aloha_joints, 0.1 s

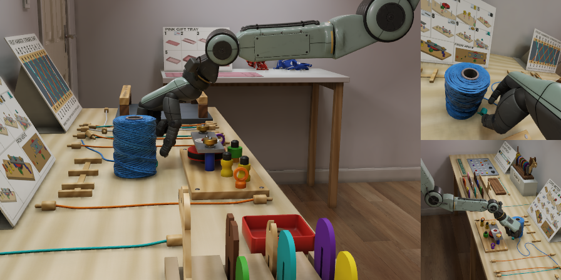R joints -4 19 67 -7 -47 35, 725 53 42, 10 23 -97, 92 -40 0, 16, tips 20 32 148, 21 80 150, 8 52 89, -13 48 80. Torso joints 782. Camera 514 1228 318, 7 -97 -21, -100 -8 1
[-0.062, 0.325, 1.171, -0.129, -0.820, 0.618, 0.13, 0.020, 0.032, 0.148, 0.021, 0.080, 0.150, 0.008, 0.052, 0.089, -0.013, 0.048, 0.080, 0.782]

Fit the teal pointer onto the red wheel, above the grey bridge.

[-0.064, 0.326, 1.161, -0.132, -0.810, 0.623, 0.13, 0.020, 0.032, 0.148, 0.020, 0.080, 0.150, 0.008, 0.052, 0.089, -0.013, 0.048, 0.080, 0.782]
